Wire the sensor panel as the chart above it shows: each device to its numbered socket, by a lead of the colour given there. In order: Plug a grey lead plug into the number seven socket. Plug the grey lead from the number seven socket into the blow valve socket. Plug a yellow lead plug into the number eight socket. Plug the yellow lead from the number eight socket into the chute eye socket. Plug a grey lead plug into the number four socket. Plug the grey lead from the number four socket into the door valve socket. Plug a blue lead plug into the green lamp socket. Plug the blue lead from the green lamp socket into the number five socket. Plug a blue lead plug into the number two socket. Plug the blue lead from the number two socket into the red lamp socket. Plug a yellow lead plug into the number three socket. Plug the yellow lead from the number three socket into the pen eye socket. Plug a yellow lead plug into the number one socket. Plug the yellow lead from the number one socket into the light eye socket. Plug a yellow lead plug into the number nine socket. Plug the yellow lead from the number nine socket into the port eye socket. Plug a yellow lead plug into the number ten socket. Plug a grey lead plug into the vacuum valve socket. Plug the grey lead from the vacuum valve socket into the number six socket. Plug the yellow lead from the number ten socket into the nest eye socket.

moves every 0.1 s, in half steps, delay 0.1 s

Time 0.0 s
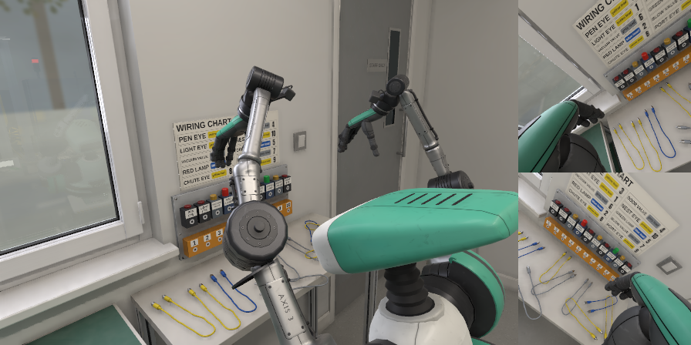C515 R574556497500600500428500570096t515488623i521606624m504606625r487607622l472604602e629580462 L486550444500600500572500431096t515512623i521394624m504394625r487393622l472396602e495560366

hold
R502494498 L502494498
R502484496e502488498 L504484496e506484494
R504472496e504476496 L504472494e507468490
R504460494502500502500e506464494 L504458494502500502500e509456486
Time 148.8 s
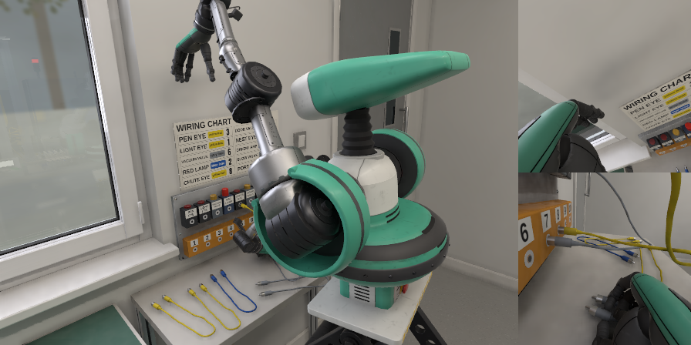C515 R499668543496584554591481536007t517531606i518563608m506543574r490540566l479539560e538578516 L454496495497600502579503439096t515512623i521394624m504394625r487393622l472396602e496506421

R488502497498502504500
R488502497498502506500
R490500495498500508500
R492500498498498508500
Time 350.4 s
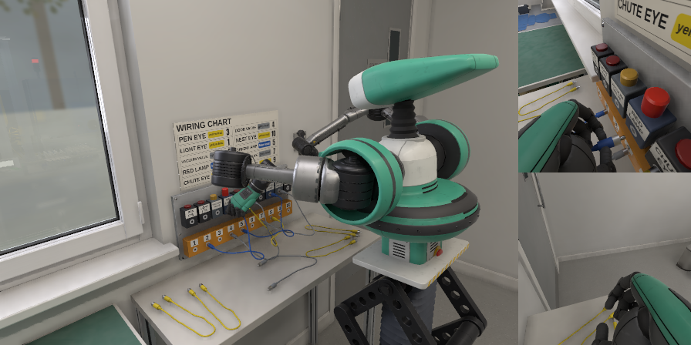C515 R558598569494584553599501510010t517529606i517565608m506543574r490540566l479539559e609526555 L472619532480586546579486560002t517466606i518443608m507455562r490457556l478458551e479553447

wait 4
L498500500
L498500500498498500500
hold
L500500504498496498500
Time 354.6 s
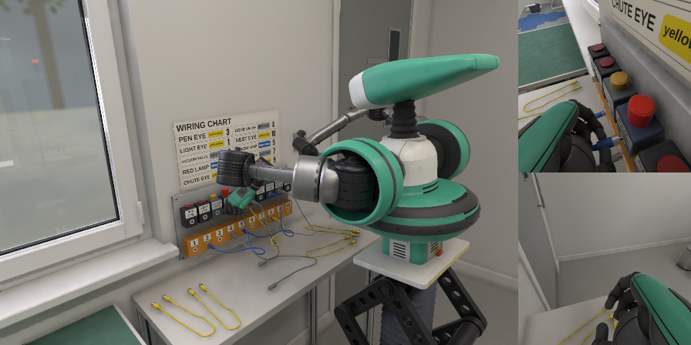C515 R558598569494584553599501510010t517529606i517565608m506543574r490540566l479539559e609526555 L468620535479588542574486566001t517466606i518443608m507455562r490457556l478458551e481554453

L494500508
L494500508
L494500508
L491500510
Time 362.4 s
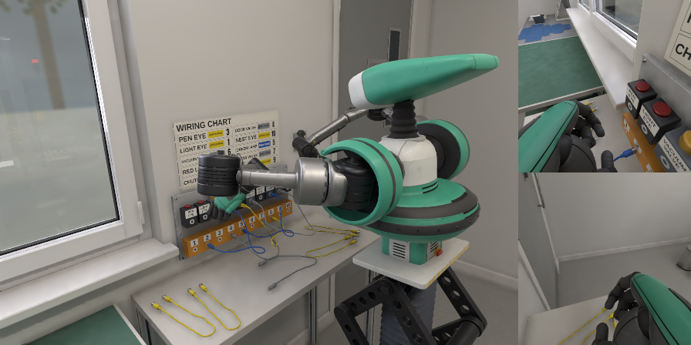C515 R558598569494584553599501510010t517529606i517565608m506543574r490540566l479539559e609526555 L458611508472585544576491565010t517471606i517435608m506457574r490460566l479461559e474550425

L478510463500502502500
L478516463498502502500
L478522461498502502500
L478530463
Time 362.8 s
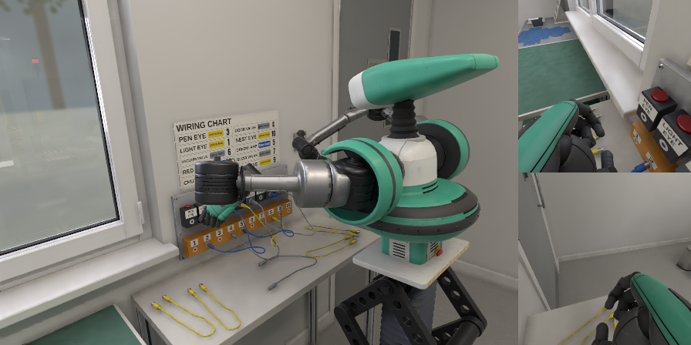C515 R558598569494584553599501510010t517529606i517565608m506543574r490540566l479539559e609526555 L453613500472585544577493563010t517471606i517435608m506457574r490460566l479461559e474552415

L478532463500502502500
L478536465498502502500
L480540467498502502500
L482544471498502502500e503508480
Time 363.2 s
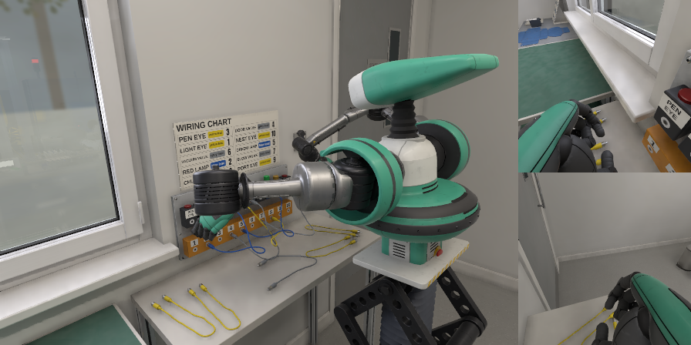C515 R558598569494584553599501510010t517529606i517565608m506543574r490540566l479539559e609526555 L449621492471585544578494562010t517471606i517435608m506457574r490460566l479461559e475555408

L483546473500504502500e503506482
L487544477
L491544481500502502500
L493542486498502502500
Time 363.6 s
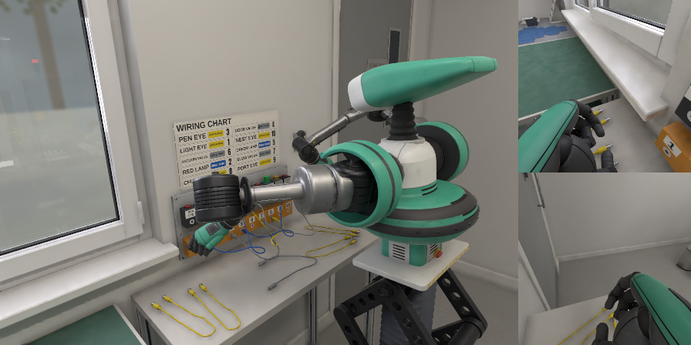C515 R558598569494584553599501510010t517529606i517565608m506543574r490540566l479539559e609526555 L445631487471585544579495561010t517471606i517435608m506457574r490460566l479461559e476557404

L497544490498502502500
L498542496
L498544500498502502500
L500544500
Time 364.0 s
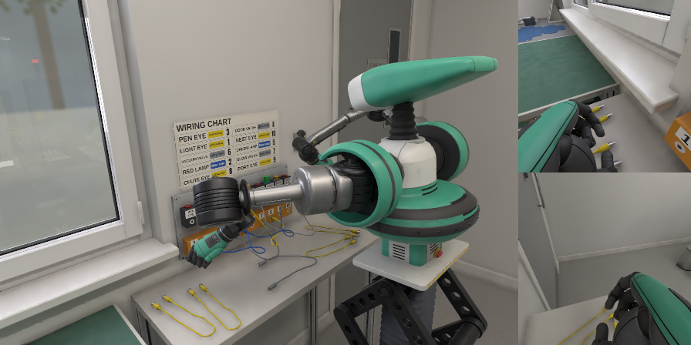C515 R558598569494584553599501510010t517529606i517565608m506543574r490540566l479539559e609526555 L444640485471585544580497560010t517471606i517435608m506457574r490460566l479461559e476560405

L502544500
L502544498500500502500
L500546498
L500546500498500502500
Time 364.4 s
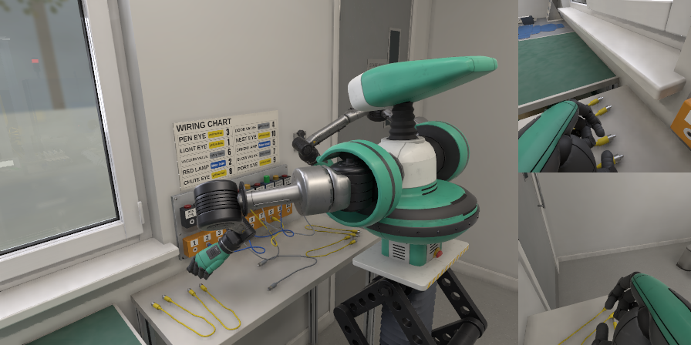C515 R558598569494584553599501510010t517529606i517565608m506543574r490540566l479539559e609526555 L444650485470585543581498559010t517471606i517435608m506457574r490460566l479461559e475563409

L500542500
L502534500
L504528500
L504522500
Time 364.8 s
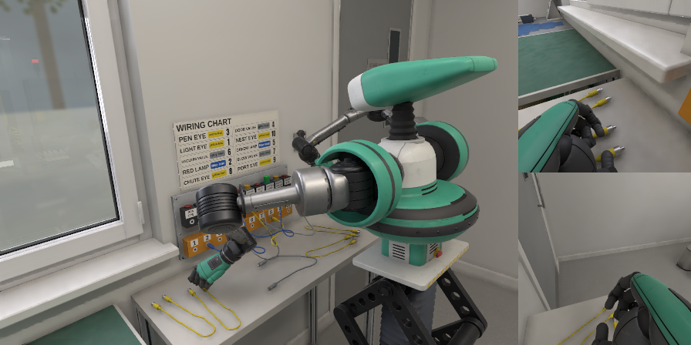C515 R558598569494584553599501510010t517529606i517565608m506543574r490540566l479539559e609526555 L444659485469585542581500559010t517471606i517435608m506457574r490460566l479461559e475567414

L500516500500500502500
L500508500
hold
hold
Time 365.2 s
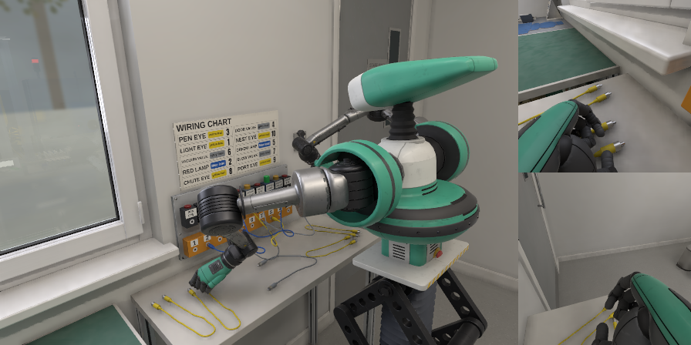C515 R558598569494584553599501510010t517529606i517565608m506543574r490540566l479539559e609526555 L445662485469585542581500559010t517471606i517435608m506457574r490460566l479461559e475569416

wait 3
L498500500
L496502500
L496504500
L496504502
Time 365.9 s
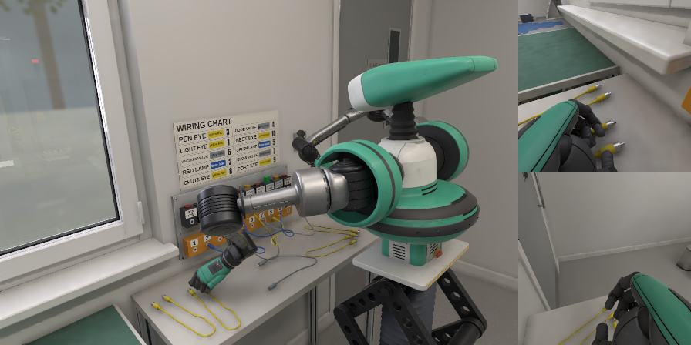C515 R558598569494584553599501510010t517529606i517565608m506543574r490540566l479539559e609526555 L444662485469585542581500559010t517471606i517435608m506457574r490460566l479461559e475569416

L498504502500502500500
L498506504
L500508502
L502508502
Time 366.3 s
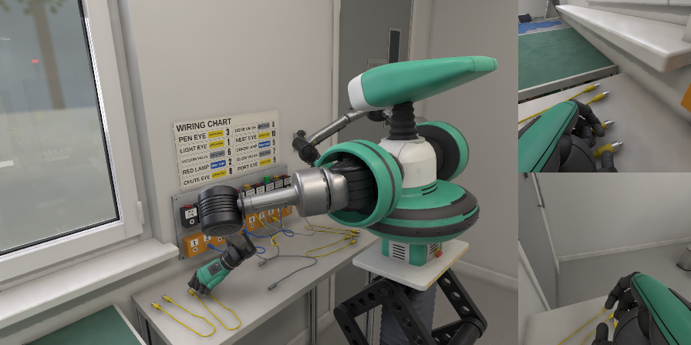C515 R558598569494584553599501510010t517529606i517565608m506543574r490540566l479539559e609526555 L444664486469585543581500558010t517471606i517435608m506457574r490460566l479461559e475569417

L502508500
L504510502
L506508502
L508506504
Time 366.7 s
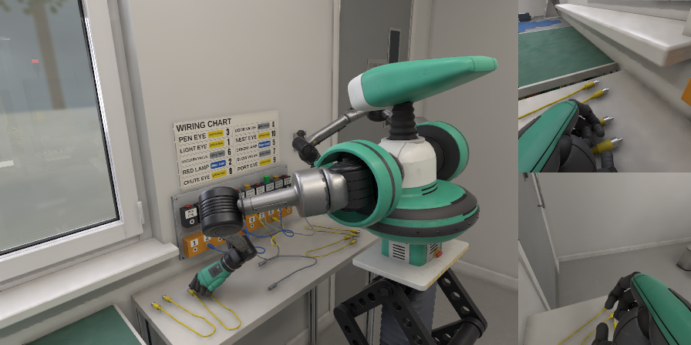C515 R558598569494584553599501510010t517529606i517565608m506543574r490540566l479539559e609526555 L444666486469585543581500558010t517471606i517435608m506457574r490460566l479461559e475570418

L506506504
L504506504
L506508504
L506508502
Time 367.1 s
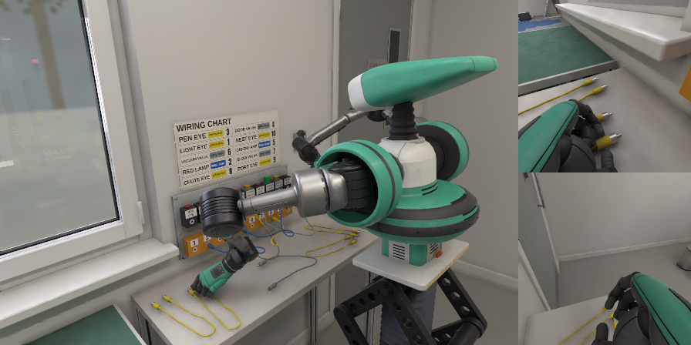C515 R558598569494584553599501510010t517529606i517565608m506543574r490540566l479539559e609526555 L445667487469585543581500558010t517471606i517435608m506457574r490460566l479461559e475571420

L504508500
L504508500
L502508500
L500506500
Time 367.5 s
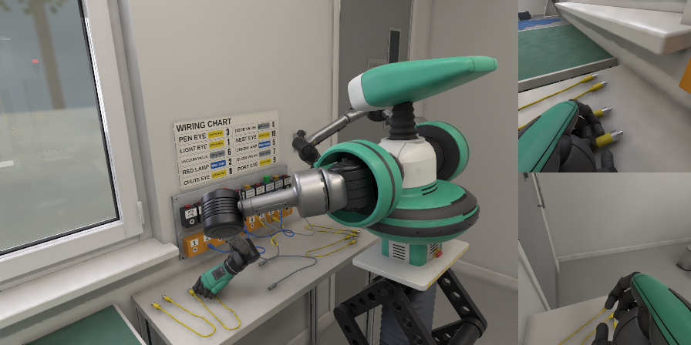C515 R558598569494584553599501510010t517529606i517565608m506543574r490540566l479539559e609526555 L446669488469585543581500558010t517471606i517435608m506457574r490460566l479461559e475572421

L500500500
hold
hold
hold
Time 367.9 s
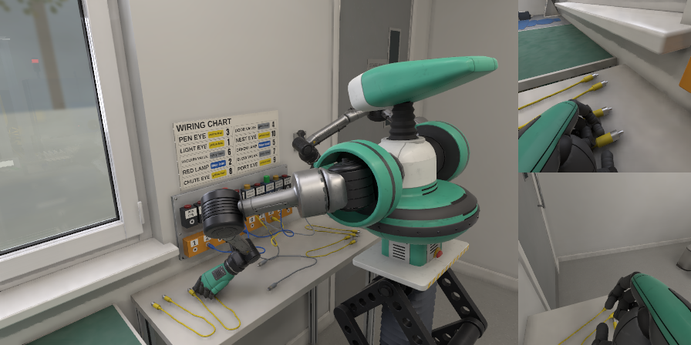C515 R558598569494584553599501510010t517529606i517565608m506543574r490540566l479539559e609526555 L446669488469585543581500558010t517471606i517435608m506457574r490460566l479461559e475573421

hold
hold
L500500500t500499500
L500500498t500495500i501505500
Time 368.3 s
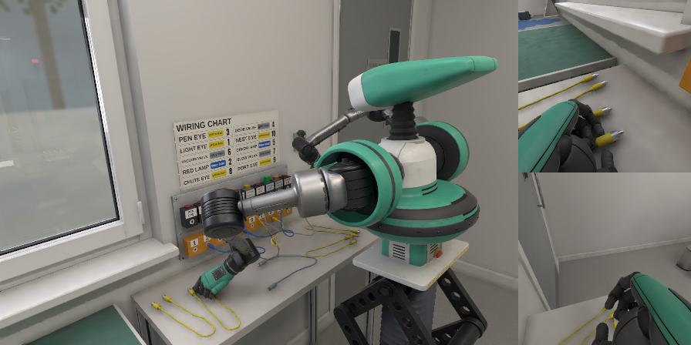C515 R558598569494584553599501510010t517529606i517565608m506543574r490540566l479539559e609526555 L446669488469585543581500558010t517471606i517435608m506457574r490460566l479461559e475573421

L498498498
L498498498i501505500
Lt500498500i500505500
Li500505500
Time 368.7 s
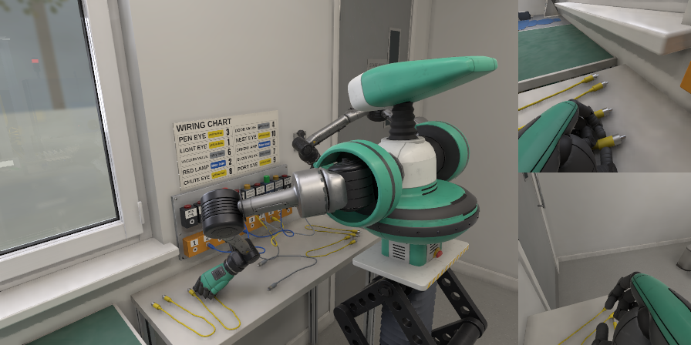C515 R558598569494584553599501510010t517529606i517565608m506543574r490540566l479539559e609526555 L446669487469585543581500558003t517467606i518440608m506457574r490460566l479461559e475572420

L500498498t500501499i500502499
Lt500497498i501505497m500500498r500500498l500500499
L498500498t501493497i502508496m500500497r500500497l500500497
Lm500500497l501500497
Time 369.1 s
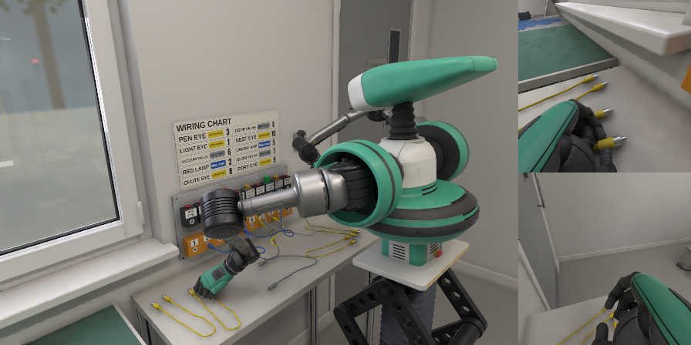C515 R558598569494584553599501510010t517529606i517565608m506543574r490540566l479539559e609526555 L446669487469585543581500558002t517467606i518442608m506457573r490460565l479461559e475572420

Lt501493497m500500497r500500497
Li501507496m500500497r500500497l501499497
Lm500500497
Lm500500497r500500497l500500498
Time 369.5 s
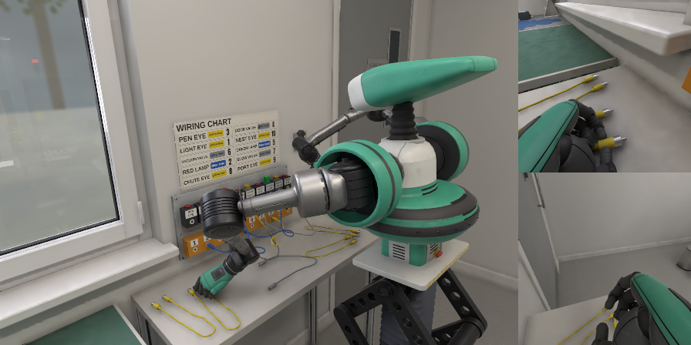C515 R558598569494584553599501510010t517529606i517565608m506543574r490540566l479539559e609526555 L446669487469585543581500558001t518466606i519443608m506456569r490460561l480461555e475572420

Lm500500497r500499497l500500498
hold
Lm500500497r500499498l500499498
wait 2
L502496500t501492496i501508495m500499499r499499499l500499499
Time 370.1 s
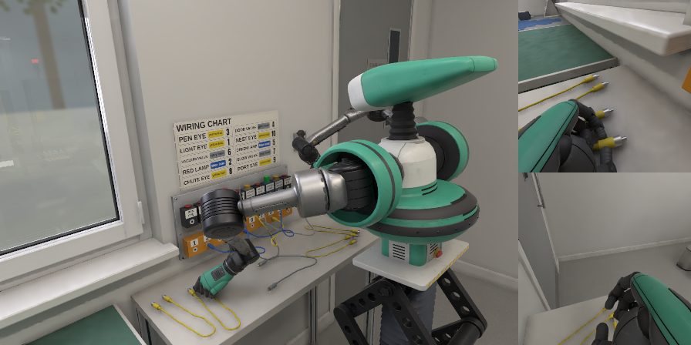C515 R558598569494584553599501510010t517529606i517565608m506543574r490540566l479539559e609526555 L446669487469585543581500558001t518466606i519443608m506456564r490459558l479460552e475572420

L502490500t502487493i502512492
L502486498i502513492m500499499r500499499
L502482498t502486493i503514492r500498499l500499500
L500478498t501486493
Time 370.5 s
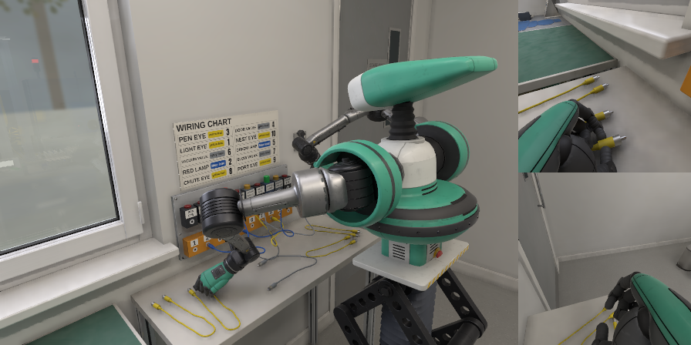C515 R558598569494584553599501510010t517529606i517565608m506543574r490540566l479539559e609526555 L446667487469585543581500558001t518466606i518443608m506455563r490458557l478459551e475572419

L500474500500500498500
L502470502500498496500
L502468502502496496500
L504464504504496496500
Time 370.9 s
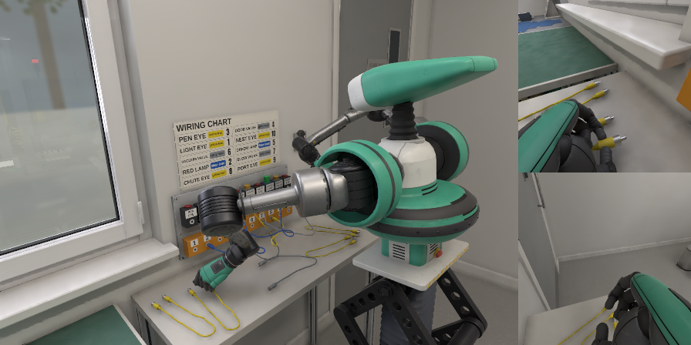C515 R558598569494584553599501510010t517529606i517565608m506543574r490540566l479539559e609526555 L446662487470585543581499559001t518466606i518443608m506455563r490457556l478458551e475569416

L504462506504496496500
L506464506502496496500
L508464508502496496500
L508466508502494496500
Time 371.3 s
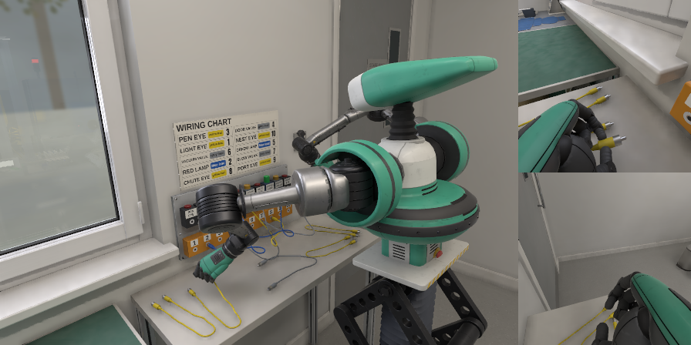C515 R558598569494584553599501510010t517529606i517565608m506543574r490540566l479539559e609526555 L447654488471585544579495561001t518466606i518443608m506455563r490457556l478458551e475566413

L508468508502494496500
L509470511502496496500
L509472511502498496500
L509472513504498496500
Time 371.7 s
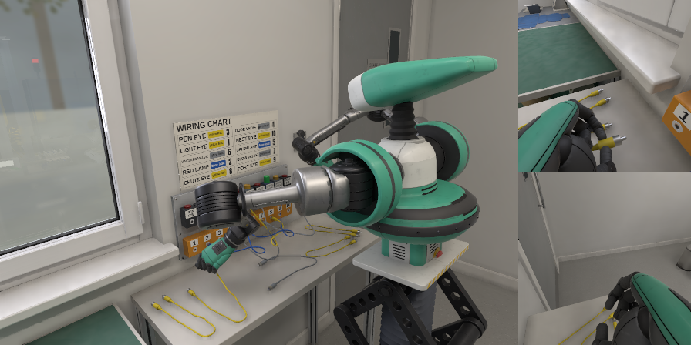C515 R558598569494584553599501510010t517529606i517565608m506543574r490540566l479539559e609526555 L449647490472585544576492564001t518466606i518443608m506455563r490457556l478458551e474564412

L509472517504498496500
L513472521504498496500
L515474525502498496500
L515476527502498496500e497488522
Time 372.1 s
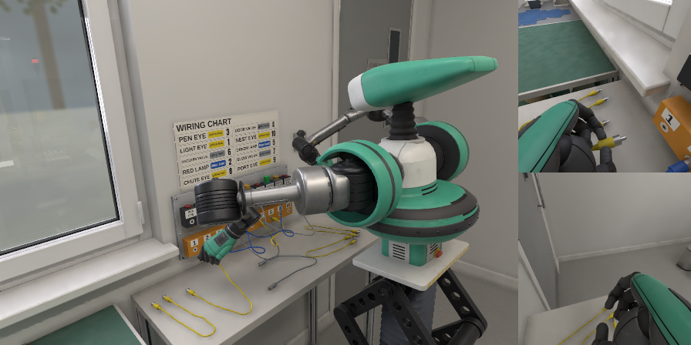C515 R558598569494584553599501510010t517529606i517565608m506543574r490540566l479539559e609526555 L451641493474585546575488565001t518466606i518443608m506455563r490457556l478458551e474562413

L514478529502498496500e499488524
L516482529504498496500e499494522
L517486527504498496500
L517496525
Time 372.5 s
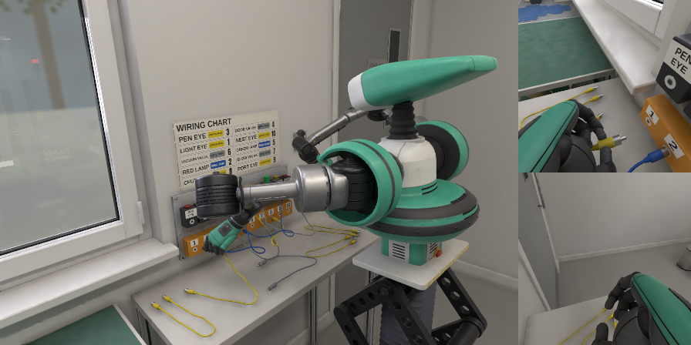C515 R558597569494584553599501510010t517529606i517565608m506543574r490540566l479539559e609526555 L455636500475584548574484566001t518466606i518443608m506455563r490457556l478458551e474560417

L515494527502498498500
L518500529
L522504529
L522506531
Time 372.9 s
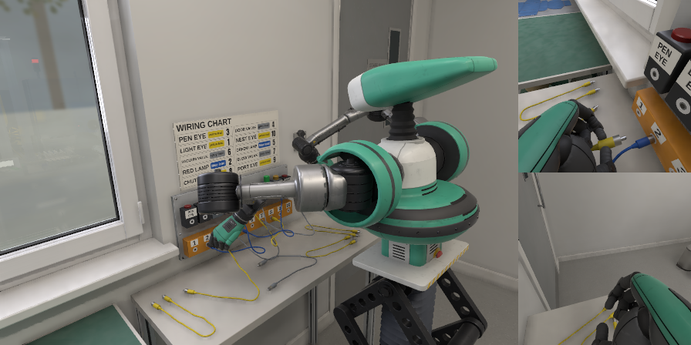C515 R558598569494584553599501510010t517529606i517565608m506543574r490540566l479539559e609526555 L458636505476584549573482566001t517466606i518443608m506455563r490457556l478458551e474561423

L520508531
L518510531
L514512529
L513514525498498498500
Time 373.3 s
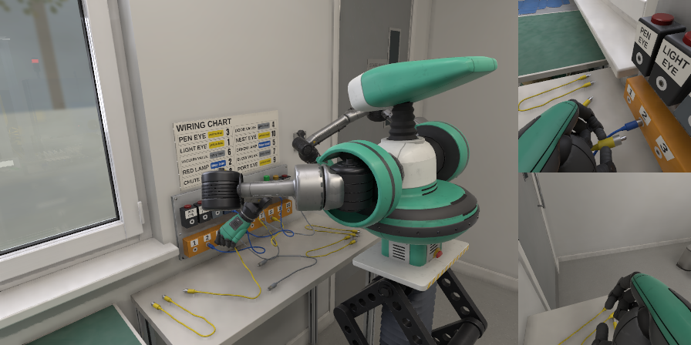C515 R558598569494584553599501510010t517529606i517565608m506543574r490540566l479539559e609526555 L463638512476584549573482566001t517466606i518443608m506455563r490457556l478458551e475562431

L509518523496494496500
L505524522496490496500
L501528522494488496500
L499524518494488494500
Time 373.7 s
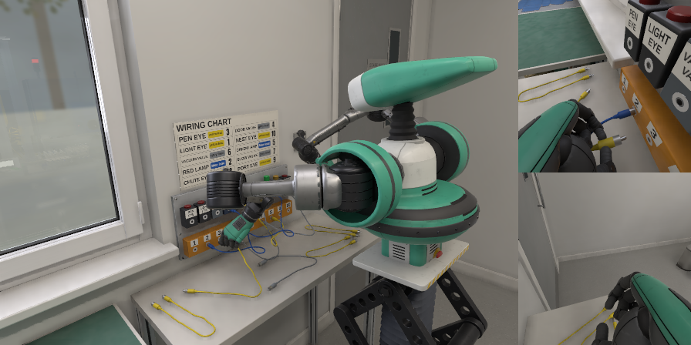C515 R558598569494584553599501510010t517529606i517565608m506543574r490540566l479539559e609526555 L465642517476586546569482570001t517466606i518443608m506455563r490457556l478458551e476565439

L495516516496492496500
L491510514498496498500
L489506511
L491504510
